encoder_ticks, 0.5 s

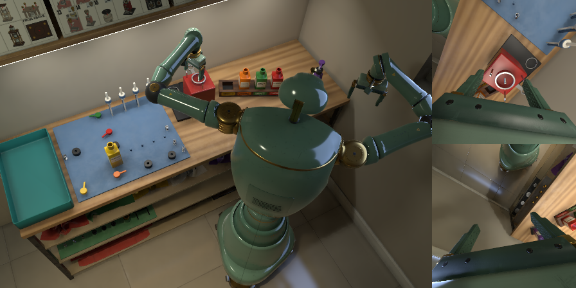R joints 126 57 -95 114 -112 127 -166, 397 -260 1186, 0 0 -100, 0 100 0, 110. L joints 104 92 -83 109 142 -132 43, 351 502 1104, 1 1 -100, 37 93 1, 84. Torso joints 351. Base. Camera -853 30 2451, 53 15 -83, 33 -94 4
3481,2695,970,3349,776,3492,161,110,3234,3098,1109,3286,3667,550,2539,84,351,0,0,2048

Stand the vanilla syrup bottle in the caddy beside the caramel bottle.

3486,2695,970,3348,776,3496,158,110,3251,3352,1093,3349,3648,545,2596,84,349,0,0,2048
